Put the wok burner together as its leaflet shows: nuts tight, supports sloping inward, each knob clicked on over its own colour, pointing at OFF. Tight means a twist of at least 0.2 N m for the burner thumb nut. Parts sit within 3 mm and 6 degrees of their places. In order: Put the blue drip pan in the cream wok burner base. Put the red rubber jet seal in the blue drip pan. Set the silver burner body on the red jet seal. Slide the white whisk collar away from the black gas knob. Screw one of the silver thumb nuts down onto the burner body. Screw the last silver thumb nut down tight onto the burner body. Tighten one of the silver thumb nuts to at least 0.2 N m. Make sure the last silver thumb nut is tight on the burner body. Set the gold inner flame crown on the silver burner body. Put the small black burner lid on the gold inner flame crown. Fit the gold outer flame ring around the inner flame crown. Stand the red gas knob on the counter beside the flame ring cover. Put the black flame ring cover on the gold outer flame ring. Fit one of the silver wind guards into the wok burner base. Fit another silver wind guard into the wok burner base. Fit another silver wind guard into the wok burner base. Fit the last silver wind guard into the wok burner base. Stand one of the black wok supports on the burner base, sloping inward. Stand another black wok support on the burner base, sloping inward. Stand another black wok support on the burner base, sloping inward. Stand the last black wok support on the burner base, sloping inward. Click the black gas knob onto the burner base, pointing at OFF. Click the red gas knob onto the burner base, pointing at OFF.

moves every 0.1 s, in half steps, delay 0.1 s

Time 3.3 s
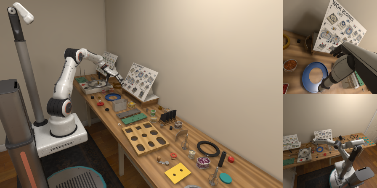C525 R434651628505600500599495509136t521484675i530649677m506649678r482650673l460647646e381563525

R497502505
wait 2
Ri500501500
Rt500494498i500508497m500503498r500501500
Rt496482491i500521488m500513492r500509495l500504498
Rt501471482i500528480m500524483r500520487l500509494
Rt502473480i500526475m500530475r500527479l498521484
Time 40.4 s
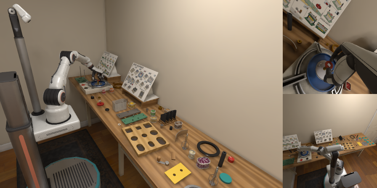C525 R378667691502600501583498556018t524539654i525592657m509564589r486561580l469560572e352576567

hold
hold
R499500496502500500500
R497502494506500499500
R495504493507500497500
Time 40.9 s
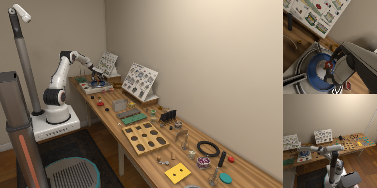C525 R378667691502600502583497556018t524539654i525592657m509564589r486561580l469560572e352576567

R495506493507500497500
R497508493507500497500
R497510493
R497510494504500499500
R497512496
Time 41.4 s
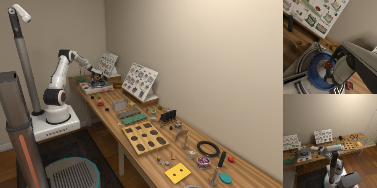C525 R377669690505600507583492556018t524539654i525592657m509564589r486561580l469560572e351573565

R500512498
R500512498
R500512498
R498512498
R498514498
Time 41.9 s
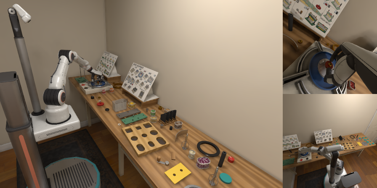C525 R377672690505600508583491556018t523539654i525592657m509564589r486561580l469560572e351573565

R500512498
R500512498
R500514498
R500514498
R500512498
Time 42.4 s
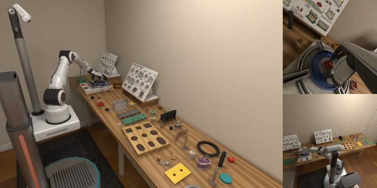C525 R377676690505600508583491556018t523539654i525592657m509564589r486561580l469560572e351575566

R500512498t502504499
R500508498
R500500498
hold
hold
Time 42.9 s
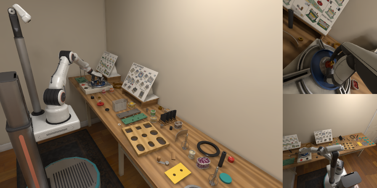C525 R377677690505600508583492556018t524539654i525592657m509564589r486561580l469560572e351575567

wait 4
R498498498t500502500i500498499
Rt500499500i500501500
R498496498
R500494498t500498500i500502500
R502490498t499495500i499506500m500499505r500499502l501498503
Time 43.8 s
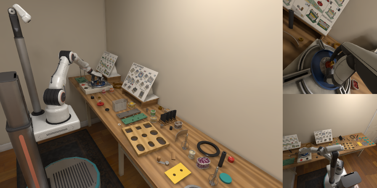C525 R377677690505600508583491556019t524538654i525593657m509564589r486561580l469560572e351575567

R502474498t500495500i499507499m500499508r500495505l500498505
R499456496m500500508r500497508l501497508
R499448496m500500508r500499505
R499452496m500499507r500500503l500500504
R502472498m500499506r500500503l500500502
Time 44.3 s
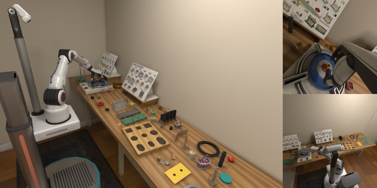C525 R377667690505600509583491556027t523533654i524600656m509563601r486557588l469556580e351572564

Rm500499503l500500503
Rr500500503l501500502
Rr500500503l501500502
R499494496t500505500i500498500r500500503l501499501
R501470494i500495500
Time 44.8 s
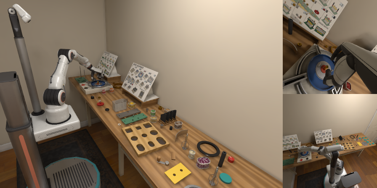C525 R377665690505600508583491556026t524533654i524600656m509562605r486557592l470556584e351571563

R507448484
R524452455i500499500m500500499r500500499
R541474425i500499500m500500501r500500501
R554490409t500499500m500500501r499500500
R557498404498500500500t500501499i500496499m500500497r500501497l500501498
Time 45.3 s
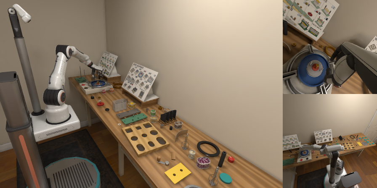C525 R383655679505599509582491556019t524538654i524596656m509562605r486557594l470555584e353563554

R557504404t500501500i500499500m500501500r500501500l500501500
R555504404m500500501r500500501l500500501
R553500405496500501500t500500501
R555496402
R557496404
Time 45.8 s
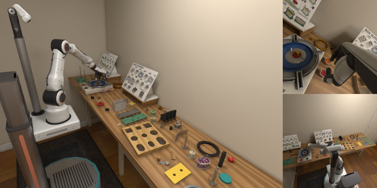C525 R399655653504600508582492556018t524539654i524595656m509562605r486557594l469556585e357551535

R561498403498502500500
R559498404496502501500
R559500404
R558502406498500500500
R556504408498500500500
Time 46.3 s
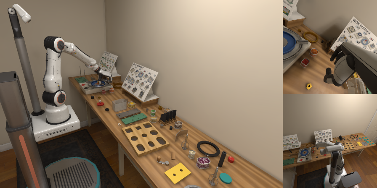C525 R415654627504600507583493556018t524539655i524595656m509562605r486557594l469555585e358544516

R556504406
R558504406496502501500
R558504406
R558508406
R556512406498500500500
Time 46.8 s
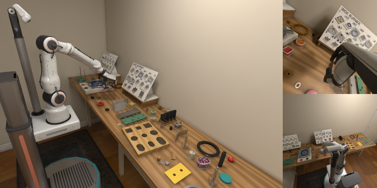C525 R430654602503600506583495556018t524538655i524595656m509562605r486557594l469555585e354542502

R556510408
R556512406
R556512408496500499500
R557512410
R554512409
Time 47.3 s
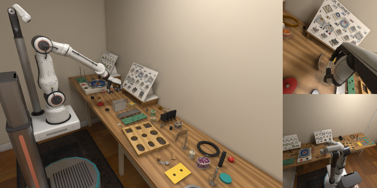C525 R445654577502600505582495556018t524538655i524595656m509562605r486557594l469555585e349542496

R554512407496500501500
R556512406
R557512404
R558514406
R558514406
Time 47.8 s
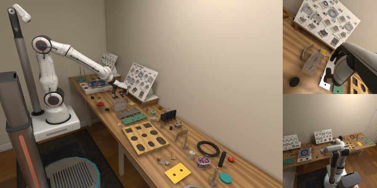C525 R462654550502600504582496556018t524538655i524595656m509562605r486557594l469555585e351542497

R557514404496500501500
R558512406
R556514408
R556514408496502501500
R557512404
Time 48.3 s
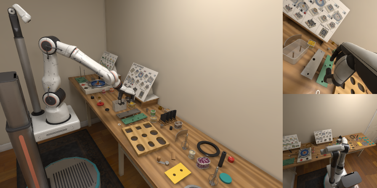C525 R476654526501600504582497557018t524538655i524595656m509562605r486557594l469555585e360543498

R557512404496500499500
R556514406
R556512406
R556512408
R554510409496500501500
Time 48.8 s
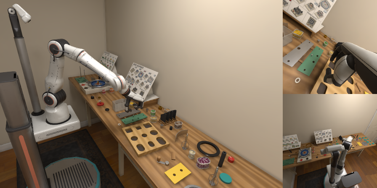C525 R492655500501600502582498557018t524538655i524595656m509562605r486557594l469555585e376546493

R556510406
R555510411
R553510415
R544510429498502498500
R529510448
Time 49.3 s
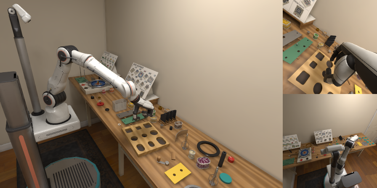C525 R508655476500600501582500557018t524538655i524595656m509562605r486557594l469555585e392553484

R515508473
R502506491
hold
hold
hold
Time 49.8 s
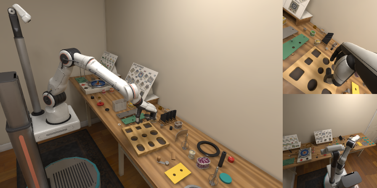C525 R511656470500600500583500556018t524538655i524595656m509562605r486557594l469555585e396556481

hold
hold
R495508505
hold
hold
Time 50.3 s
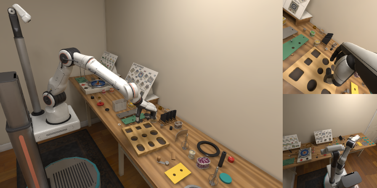C525 R510655471500600500583500556018t524538655i524595656m509562605r486557594l469555585e396556481

hold
hold
B500499500
B500494500
B499485500
B498476500
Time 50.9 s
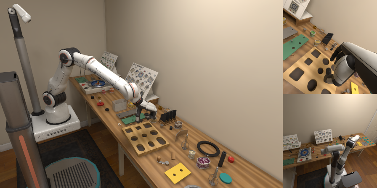C525 R511655470500600500583500556018t524538655i524595656m509562605r486557594l469555585e396556480

B497469500
B497461500
B496454500
B496447499
B495442499
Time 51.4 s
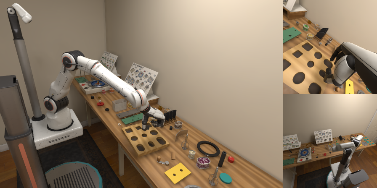C525 R523659451499600501583500556018t524538655i524595656m509562605r486557594l469555585e405556465

B495439500
B495435500
B495431499
B495430499
B495429500
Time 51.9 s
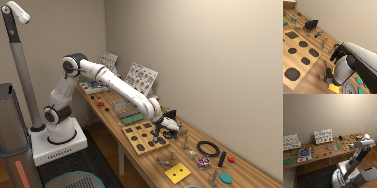C525 R538656424500600500583500556018t524538655i524595656m509562605r486557594l469555585e420553437

B494430500
B494433499
B495436499
B496440500
B496445500
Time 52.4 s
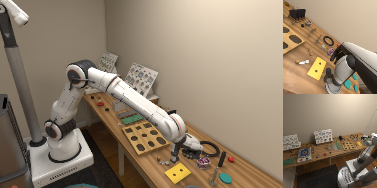C525 R557656391500600500583500556018t524538655i524595656m509562605r486557594l469555585e439553404

B496452500
B496460500
B496465499
B498471500
B499480500
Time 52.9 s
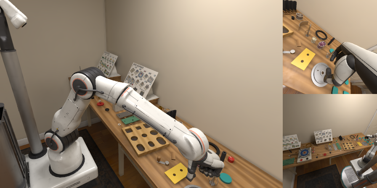C525 R570656368500600500583500556018t524538655i524595656m509562605r486557594l469555585e456556378

B499490500
hold
hold
hold
hold
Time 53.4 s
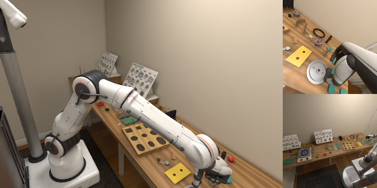C525 R572656365500600500583500556018t524538655i524595656m509562605r486557594l469555585e458556375

R500524502
R503552506
R503576507
R505582505
R503570504498500500500
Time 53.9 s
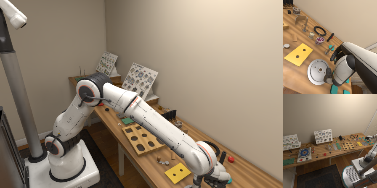C525 R573666365500600500583500556018t524538655i524595656m509562605r486557594l469555585e461558374

R501548504
R499522504
hold
hold
hold
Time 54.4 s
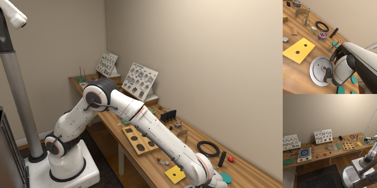C525 R574678366499600500583501556018t524538655i524595656m509562605r486557594l469555585e466562373

hold
hold
R498496500
R498494500
hold
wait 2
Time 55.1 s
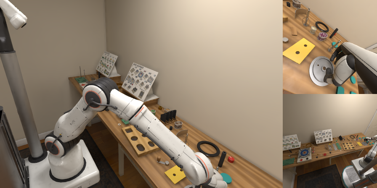C525 R574677366499600500583501556018t524538655i524595656m509562605r486557594l469555585e466562373

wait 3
R490514500500502500500
R484530501500504500500
R486536501
R492534501
R496530501500500498500
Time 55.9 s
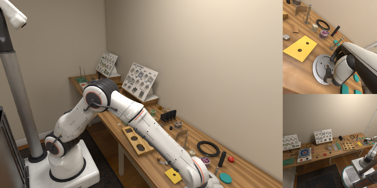C525 R572684366499600500584501554018t524538655i524595656m509562605r486557594l469555585e466562373

R496524501
R496512501
hold
hold
hold
Rt501505500i501495500
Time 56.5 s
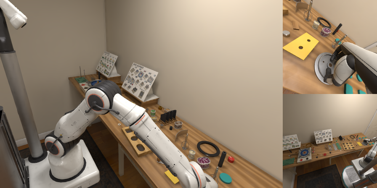C525 R572688366500600500584500554018t524538655i524595656m509562605r486557594l469555585e468564372

hold
Ri500495500
Rt500502500i500495500
hold
Rt500502500i500501500
Rt500501499i501497499m500500499l501500499
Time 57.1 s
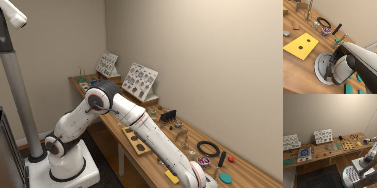C525 R572688366500600500584500554010t525544655i525589657m509561605r486557594l469555585e468564372

Rt501506497i502491496m500500496r500501496l501501497
R498500500t501511494i502486493m500499495r500500496l501501496
Rt501513494i502486493m500500495r500500496l501501496
R498502500t501515494i502484493m500500495r500500496l501501496
Rm500500496r500501496
Ri503485493m500500496r500501496l500501497
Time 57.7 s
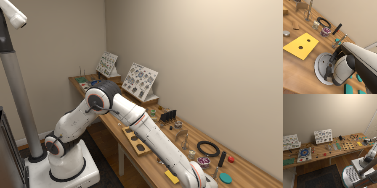C525 R572688366500600500584500554010t524543654i525588657m509561598r486557587l470557579e468564372

Rm500500496r500501496l500500497
Rm500500496r500501496l500501497
R496500501m500501496r500501496l500501497
hold
Rm500502498r499502498l500501498
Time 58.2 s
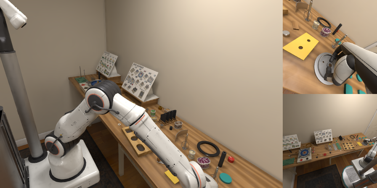C525 R572688366500600500584500554010t525543655i525588657m509562591r486559581l469559574e468564372

hold
R498484500
R498458500
R500426498
R499400496
R496390503
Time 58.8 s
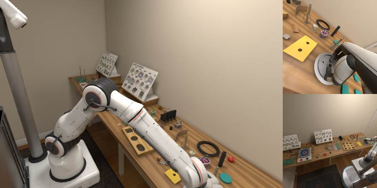C525 R572681366500600500584500554011t524543655i525588657m509564590r486560580l469560572e465561373

R490390512
R480404534
R465424561
R452452582
R443476590
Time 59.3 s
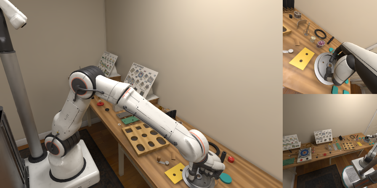C525 R568656373501600500584500554011t524543655i525588657m509564590r486560580l469560572e452552380

R442492592
R446498591
R446496591
R443496590
R441496590t502516493m500500499r500501499
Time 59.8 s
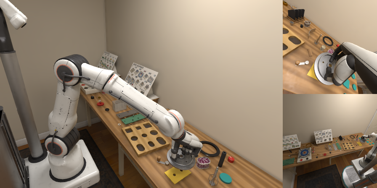C525 R553653397500600499584500554011t524543655i525588657m509564590r486560580l469560572e436545389

R442496592
R442496594
R442496592
R442496592
R443494590
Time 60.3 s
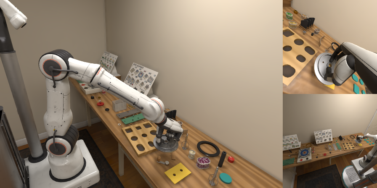C525 R538653423500600499584500554011t524543655i525588657m509564589r486561579l469560572e421543393

R443494590
R445494589
R447494589502498502500
R445496588
R445498589
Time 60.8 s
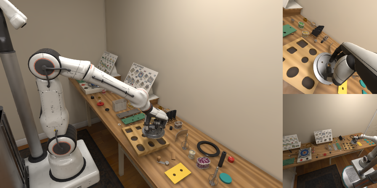C525 R523653448500600499584501555010t524544655i525587657m509564589r486561579l469560572e412542392

R445496589
R444496592
R442496592
R444498592
R446498591
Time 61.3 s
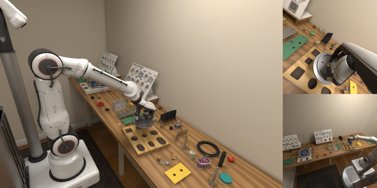C525 R508653473500600498584501555010t524544655i525587657m509564589r486561579l469560572e412542391

R445498589t503515493
R445498589
R445496588
R443494588
R441496588
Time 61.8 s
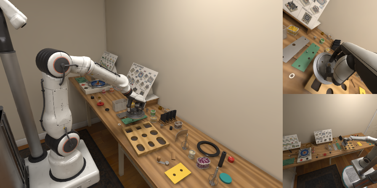C525 R493653498500600499584500555010t526544655i525587657m509564589r486561579l469560572e417543398

R443498588
R441500590
R443498588
R445496588
R445494588
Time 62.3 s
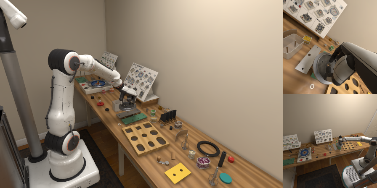C525 R477653523500600499584501555010t526544655i525587657m509564589r486561579l469560572e421545412

R443496588502498500500
R443498588
R441498588
R441496588
R443494588
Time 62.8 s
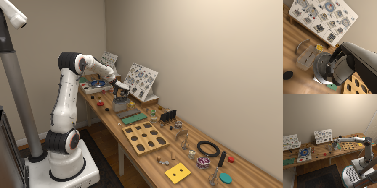C525 R462653548500600499583500555010t526544655i525587657m509564589r486561579l469560572e420551430

R447494587
R455496575
R467496555
R481494530
hold
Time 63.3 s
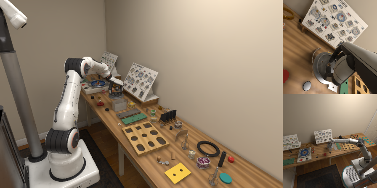C525 R448653569500600498583501555010t526544655i525587657m509564589r486561579l469560572e417562447

R498494500
hold
hold
hold
R501494496
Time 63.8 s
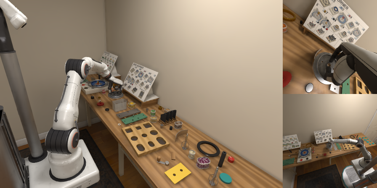C525 R447653571500600499583500555010t526544655i525587657m509564589r486561579l469560572e417562448

R503494493
hold
hold
R499496496
hold
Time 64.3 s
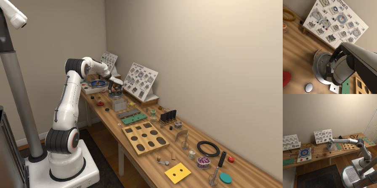C525 R448653571500600499583500555010t526544655i525587657m509564589r486561579l469560572e417562448

hold
B500503500
B501510500
B502519500
B502527500
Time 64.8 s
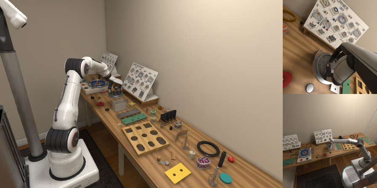C525 R447653573500600500583500555010t526544655i525587657m509564589r486561579l469560572e416562449

B502534501
B503540501
B504546500
B505552500
Rt501516492i502486494 B505562499
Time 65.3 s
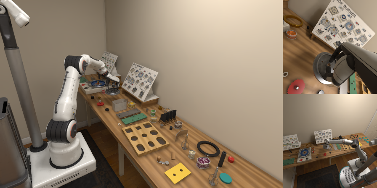C525 R439651588500600500583500555010t526544655i525587657m509564589r486561579l469560572e406562466

B504567502
B505568502
R501506504t499506500i501493498 B506566501
R500500498t498491506i499505505m500498512r500497510l501496509 B500500500
Rt498495506i499501505m500498517r500496514l501496512
